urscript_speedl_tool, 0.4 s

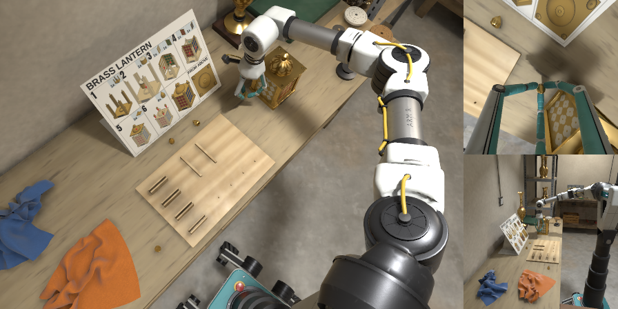R 130 947 608, 0 100 1, 64 -1 77, 14, tips 0 -13 199, 11 7 200, -12 7 199. Base. Camera 1808, 8 93 37, 100 -9 0

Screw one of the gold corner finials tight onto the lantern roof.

speedl(in_tool([-0.084, 0.037, -0.205, 0.01, 0.01, -1.00]), a=5)
rq_move(255)
set_thumb([0.000, 0.009, -0.003])
set_index([-0.008, -0.005, -0.005])
set_middle([0.010, -0.005, -0.005])
set_base([0.000, 0.000, 0.000])
